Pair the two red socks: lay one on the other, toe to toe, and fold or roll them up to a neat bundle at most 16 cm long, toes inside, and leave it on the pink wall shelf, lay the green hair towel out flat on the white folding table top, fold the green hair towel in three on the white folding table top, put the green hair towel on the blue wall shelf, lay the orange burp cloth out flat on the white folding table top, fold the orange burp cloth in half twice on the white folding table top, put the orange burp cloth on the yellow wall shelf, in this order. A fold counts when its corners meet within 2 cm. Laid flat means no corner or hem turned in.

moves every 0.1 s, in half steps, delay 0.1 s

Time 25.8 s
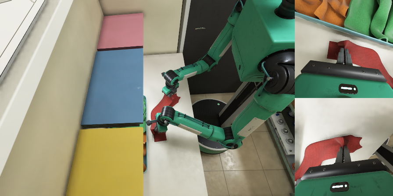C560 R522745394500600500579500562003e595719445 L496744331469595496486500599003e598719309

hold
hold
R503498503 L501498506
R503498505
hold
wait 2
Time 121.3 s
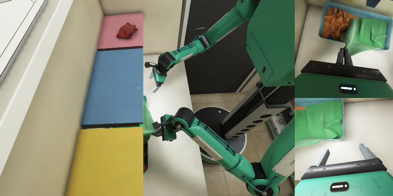C560 R492707393458590493484500599100e581685457 L498694308450586498496500600004e596677257

L508476472
L506478470500496500500
L504482470
L504488481
L503494493498498500500
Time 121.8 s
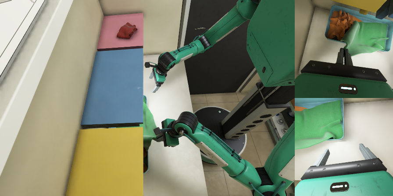C560 R492707393458590493484500599100e581685457 L499689300450587497493500600004e598674252

hold
hold
hold
hold
hold
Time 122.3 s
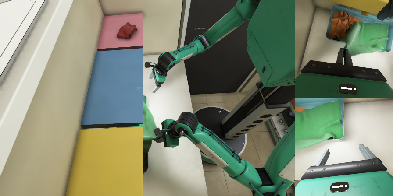C560 R492707393458590493484500599100e581685457 L499689300450587496493500600004e598674252

hold
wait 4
Le500506510
L502496502e508526535
Le513544559
Le514550571
